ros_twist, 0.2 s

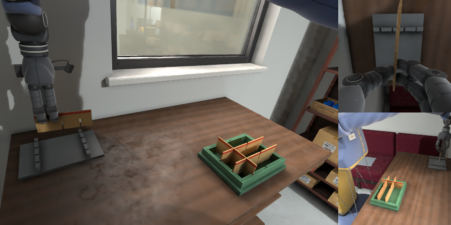R 861 276 138, 0 0 -100, -100 10 0, 0, tips 0 -10 177, 15 11 178, -15 10 178. Camera 264 282 447, 70 -54 -46, -56 -82 11

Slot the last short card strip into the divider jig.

twist: {linear: {x: -0.041, y: -0.071, z: 0.040}, angular: {x: -0.01, y: 0.03, z: -0.31}}
gripper: {position: 0.000}
thumb: {thumb_x: 0.000, thumb_y: 0.000, thumb_z: 0.000}
index: {index_x: 0.000, index_y: 0.000, index_z: 0.000}
middle: {middle_x: 0.000, middle_y: 0.000, middle_z: 0.000}
